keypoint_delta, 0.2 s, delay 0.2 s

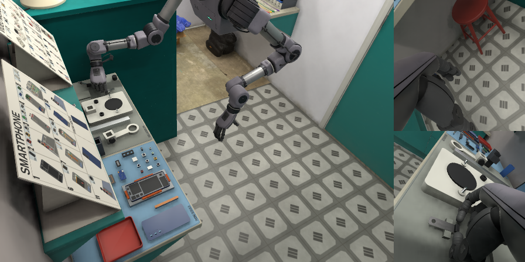R -454 996 1195, 2 100 -5, 26 -5 -96, 8, tips 16 29 108, 22 62 110, 5 44 74, -11 40 66, -27 38 59. L 204 1031 971, 34 94 7, 86 -34 38, 96, tips 15 12 123, 26 -105 124, 5 -106 125, -16 -106 122, -40 -102 103. Base. Camera 1857, 4 73 68, 100 -5 0

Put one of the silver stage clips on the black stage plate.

R501504501502499492498500507t500505500i500492500m500500500r500500500l500500500 L500500500
